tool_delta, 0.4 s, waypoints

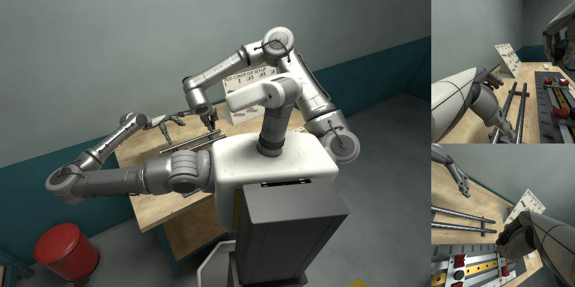R -24 604 787, 23 97 -2, 10 -1 100, 0, tips 17 42 134, 26 57 135, 6 56 134, -11 47 61. L -202 671 838, 58 82 -1, -39 26 -88, 104, tips 9 10 133, 25 -112 135, 6 -113 135, -11 -113 131. Base. Camera 815, 0 66 75, 100 1 0

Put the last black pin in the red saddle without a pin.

R481503523507492528501t497506498i499497499m500498499r500500500 L501500500t500500500 B500500500
